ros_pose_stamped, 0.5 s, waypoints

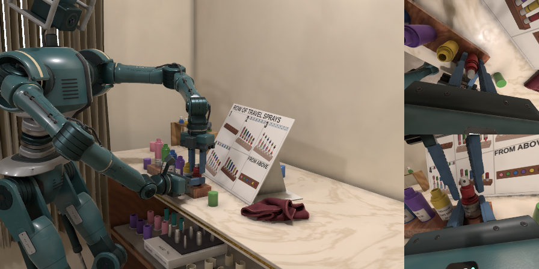R 519 58 51, 55 83 -8, 83 -55 1, 32. L 518 57 87, 0 -1 -100, 93 -36 0, 31. Base. Camera 956 -1338 497, -28 94 -20, 96 29 0
right_pose: {position: {x: 0.5194, y: 0.0582, z: 0.0515}, orientation: {x: -0.646, y: -0.348, z: -0.600, w: 0.319}}
right_gripper: {position: 0.0316}
left_pose: {position: {x: 0.5184, y: 0.0571, z: 0.0874}, orientation: {x: 0.824, y: 0.566, z: -0.002, w: 0.003}}
left_gripper: {position: 0.0312}
base: {forward: 0.0000, left: 0.0000, turn_left: 0.000}

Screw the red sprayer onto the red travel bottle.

right_pose: {position: {x: 0.5190, y: 0.0577, z: 0.0513}, orientation: {x: -0.647, y: -0.347, z: -0.599, w: 0.318}}
right_gripper: {position: 0.0003}
left_pose: {position: {x: 0.5188, y: 0.0567, z: 0.0875}, orientation: {x: 0.356, y: 0.934, z: -0.011, w: -0.001}}
base: {forward: 0.0001, left: -0.0002, turn_left: 0.000}
